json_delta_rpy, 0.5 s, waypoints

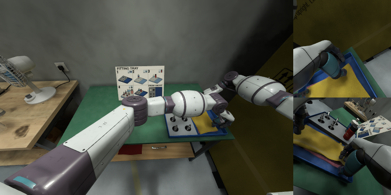R 687 -518 57, 1 0 -100, 2 100 0, 30, tips 21 33 153, 34 83 155, 9 83 155. L 477 -516 54, 0 0 -100, 2 100 0, 30, tips 21 -33 153, 33 -83 155, 9 -84 155. Base. Head -3 46. Camera 163 -3 679, 70 -3 -72, -5 -100 0

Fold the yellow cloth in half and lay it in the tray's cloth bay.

{"right": {"position": {"x": -0.3, "y": -27.9, "z": 76.5}, "rotation": {"roll": 0.0, "pitch": 0.0, "yaw": 0.5}, "thumb": {"thumb_x": -0.5, "thumb_y": -0.9, "thumb_z": -0.1}, "index": {"index_x": -0.3, "index_y": -0.6, "index_z": 0.0}, "middle": {"middle_x": 0.0, "middle_y": 0.5, "middle_z": 0.1}}, "left": {"position": {"x": 0.3, "y": -26.9, "z": 77.1}, "rotation": {"roll": 0.0, "pitch": -0.1, "yaw": 0.5}, "thumb": {"thumb_x": 0.1, "thumb_y": 0.5, "thumb_z": -0.3}, "index": {"index_x": 0.2, "index_y": -0.2, "index_z": 0.0}, "middle": {"middle_x": -0.2, "middle_y": 0.0, "middle_z": -0.7}}, "base": {"forward": -0.1, "left": -0.2, "turn_left": 0.0}, "head": {"pan": -0.1, "tilt": 0.0}}
